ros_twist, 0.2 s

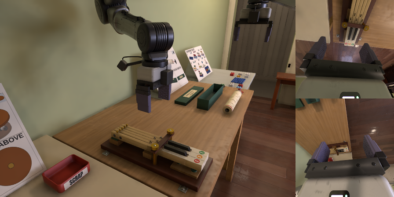R 517 24 387, 0 0 -100, 0 -100 0, 94. L 88 198 242, 0 0 -100, 100 -4 0, 94. Camera -351 -65 455, 78 51 -37, 54 -84 -1

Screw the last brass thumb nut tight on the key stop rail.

right_twist: {linear: {x: 0.000, y: 0.001, z: 0.007}, angular: {x: 0.00, y: 0.00, z: 0.00}}
right_gripper: {position: 0.094}
left_twist: {linear: {x: 0.001, y: -0.001, z: 0.007}, angular: {x: 0.00, y: 0.00, z: 0.00}}
left_gripper: {position: 0.094}
